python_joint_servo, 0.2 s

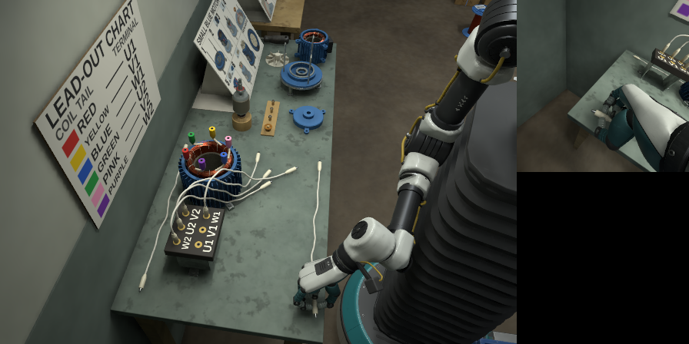R joints -11 7 96 -26 -55 81, 394 -338 19, 29 12 -95, 47 -88 3, 1, tips 18 34 106, 19 56 109, 6 44 67, -10 42 60, -21 40 54. Torso joints 458. Base. Camera 752 -300 911, -58 -28 -77, -44 90 0
arm.servo_j([-0.199, 0.121, 1.675, -0.458, -0.961, 1.412])
arm.gripper.move(0.001)
arm.move_thumb(0.018, 0.034, 0.106)
arm.move_index(0.019, 0.056, 0.109)
arm.move_middle(0.006, 0.044, 0.067)
arm.move_ring(-0.010, 0.042, 0.060)
arm.move_little(-0.021, 0.040, 0.054)
torso.move(0.458)
base.move(0.000, 0.000, 0.000)

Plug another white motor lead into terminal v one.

arm.servo_j([-0.200, 0.122, 1.690, -0.454, -0.974, 1.404])
arm.gripper.move(0.000)
arm.move_thumb(0.018, 0.035, 0.105)
arm.move_index(0.020, 0.053, 0.107)
arm.move_middle(0.006, 0.044, 0.068)
arm.move_little(-0.021, 0.040, 0.055)
base.move(0.000, 0.000, 0.001)
